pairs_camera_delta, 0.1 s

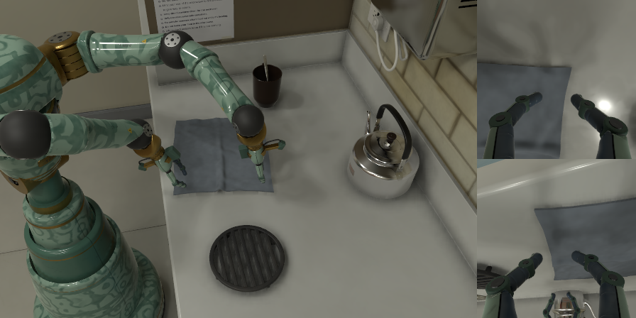R -131 46 1092, 50 58 64, -4 -73 68, 26, tips 0 -18 97, 0 19 97. L 56 35 1092, 21 67 72, 4 73 -69, 26, tips 0 19 97, 0 -18 97. Camera 868, 0 -69 -73

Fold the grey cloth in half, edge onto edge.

R: position x=+0 y=+2 z=+4 rotation rx=+0.0 ry=+0.3 rz=-0.4 thumb thumb_x=+0 thumb_y=+0 thumb_z=+0 index index_x=+0 index_y=+0 index_z=+0 | L: position x=+0 y=+5 z=+5 rotation rx=+0.2 ry=+0.7 rz=-0.6 grip=+1 thumb thumb_x=+0 thumb_y=+0 thumb_z=+0 index index_x=+0 index_y=+0 index_z=+0
